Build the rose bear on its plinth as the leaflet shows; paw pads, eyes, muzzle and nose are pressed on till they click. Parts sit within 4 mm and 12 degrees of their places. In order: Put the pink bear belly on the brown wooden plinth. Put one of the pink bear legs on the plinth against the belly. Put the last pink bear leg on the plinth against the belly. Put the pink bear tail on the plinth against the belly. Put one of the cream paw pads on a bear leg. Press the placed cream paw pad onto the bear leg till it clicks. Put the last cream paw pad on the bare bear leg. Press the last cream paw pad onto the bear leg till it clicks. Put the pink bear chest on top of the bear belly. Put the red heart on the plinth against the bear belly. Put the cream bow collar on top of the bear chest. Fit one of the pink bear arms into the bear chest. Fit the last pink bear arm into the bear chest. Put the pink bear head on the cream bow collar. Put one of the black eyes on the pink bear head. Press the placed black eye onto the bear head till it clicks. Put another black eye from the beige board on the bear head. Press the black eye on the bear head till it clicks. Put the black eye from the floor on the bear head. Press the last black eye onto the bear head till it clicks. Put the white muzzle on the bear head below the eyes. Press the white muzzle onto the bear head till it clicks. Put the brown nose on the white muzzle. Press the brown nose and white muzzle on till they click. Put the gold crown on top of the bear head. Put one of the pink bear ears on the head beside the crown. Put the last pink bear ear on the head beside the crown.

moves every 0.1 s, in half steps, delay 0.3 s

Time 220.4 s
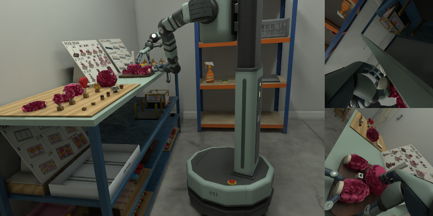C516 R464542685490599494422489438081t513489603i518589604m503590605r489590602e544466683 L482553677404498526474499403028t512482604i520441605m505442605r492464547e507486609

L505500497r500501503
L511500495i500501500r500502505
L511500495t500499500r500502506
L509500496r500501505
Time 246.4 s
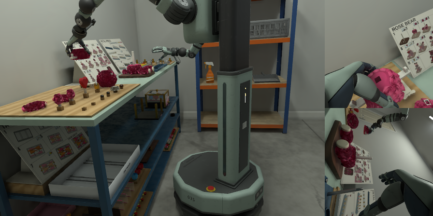C516 R487532713410537523457433440081t513489603i518589604m503589605r489590602e580492690 L396511566509589545598500479081t513510603i518418605m503414605r489416602e462424547

L532480589
L533482587
L536484588502502500500
L540488588
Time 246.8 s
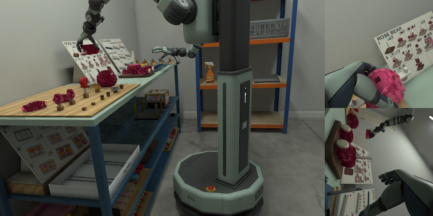C516 R487532713410537523457433440081t513489603i518589604m503589605r489590602e580492690 L402507587510589545598500478081t511510603i518418605m503414605r490416602e470420561

L543492585t500480504r500503500e545502558
L548496580
L552498577500502500500
L554498576
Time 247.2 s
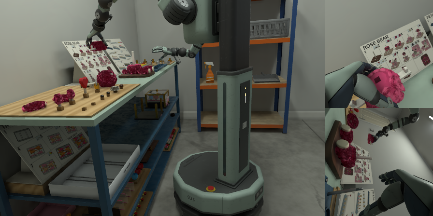C516 R487532713410537523457433440081t513489603i518589604m503590605r489590602e580492690 L410504607511588546597500477081t511510603i518418605m503414605r490416602e479417573

L556500578e539498528
L558500577t501481504r500504501e526492507
L557500575500502500500e514492497
L557500575e506496499
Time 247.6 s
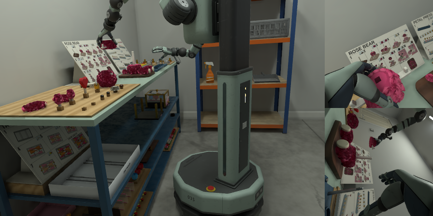C516 R487532713410537523457433440081t513489603i518589604m503589605r489590602e581492690 L421504626511588545597499476081t512510603i518418605m503414605r490416602e490418584

L556498578e498502502
L552500579e493510508
L548502580502502500500e490518519
L538504582e490528529
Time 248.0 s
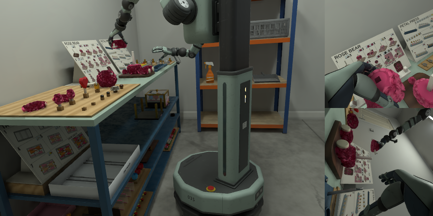C516 R487532713410537523457433440081t513489603i518589604m503589605r489590602e580492690 L434504644512588545597499476081t513510603i518418605m503414605r490417602e495415584

L530506581500500500500e485538534
L524508571t498481504r501503500e489538533
L516506554e490534529
L511508530e488526519
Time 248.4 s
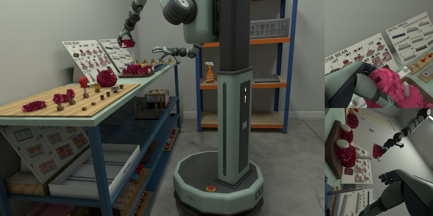C516 R487532713410537523457433440081t513489603i518589604m503589605r489590602e580492690 L444505662513588545597499475081t513510603i518418605m503414605r490417602e494419587

L505512511e488520511
L500510500
L502510498
hold
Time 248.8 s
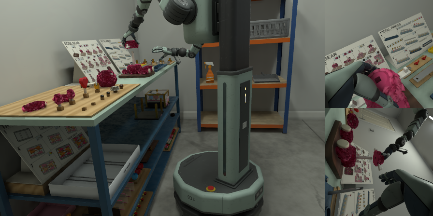C516 R487532713410537523457433440081t513489603i518589604m503590605r489590602e580491690 L448507675513588545597499475081t512510603i518418605m503414605r490416602e491425593

hold
L499498496
hold
hold
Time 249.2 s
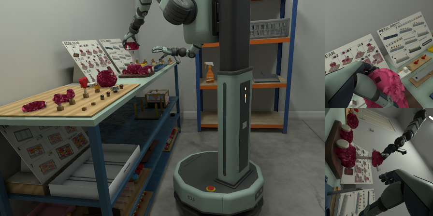C516 R487532713410537523457433440081t513489603i518589604m503590605r489590602e581491690 L448509676513588545597499475081t512510603i518418605m503414605r490416602e491427594

hold
L499498494
Lt500481504r501504501
L499498494
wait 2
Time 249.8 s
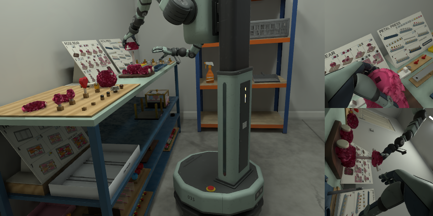C516 R487532713410537523457433440081t513489603i518589604m503589605r489590602e581491690 L448509676512588545597499475081t512510603i518418605m503414605r490416602e490427594

hold
L502500498496500501500
L504502499492500502500
L504504499
L503504497e491510504
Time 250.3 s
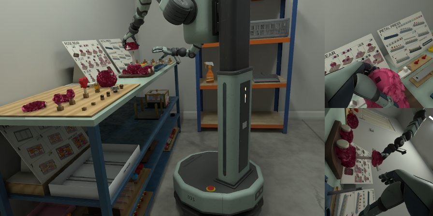C516 R487532713410537523457433440081t513489603i518589604m503589605r489590602e580491690 L447509675512588545597499475081t513510603i518418605m503414605r490417602e490427593

L501506496e484510501
L499506496e486510503
Le491508504
L502498498
